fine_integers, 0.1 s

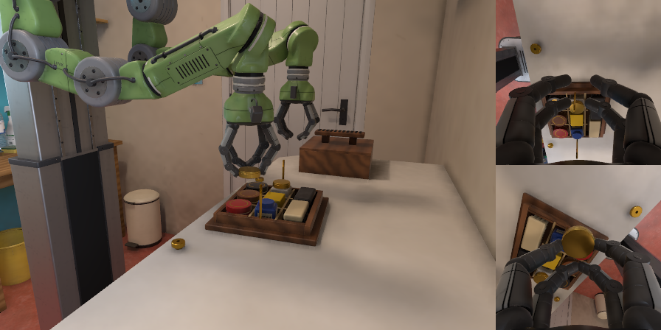R 514 -116 149, -5 8 -100, -84 -55 0, 35, tips 18 -26 146, 18 26 146, -18 5 146, -18 -6 145. L 534 191 162, 0 -3 -100, 100 1 0, 24, tips 18 23 144, 18 -17 142, -18 -18 142, -18 17 142. Base. Camera 763 -740 333, -36 90 -26, 93 37 0
51404,-11630,14932,-27206,14752,1201,3549,1787,-2581,14600,1842,2568,14593,-1842,475,14557,-1842,-552,14544,53393,19093,16193,21963,22231,-350,2422,1839,2300,14368,1842,-1721,14210,-1842,-1762,14219,-1842,1737,14198,0,0,0

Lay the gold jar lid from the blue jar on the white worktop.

50702,-16418,14637,-26248,16531,1066,2078,1795,-1019,14113,1842,326,13822,-1842,-1560,13418,-1842,1557,13390,53356,16901,16268,22265,21750,-458,5673,1845,3695,14652,1842,-3662,14663,-1842,-3626,14660,-1842,3682,14652,-10,1,1
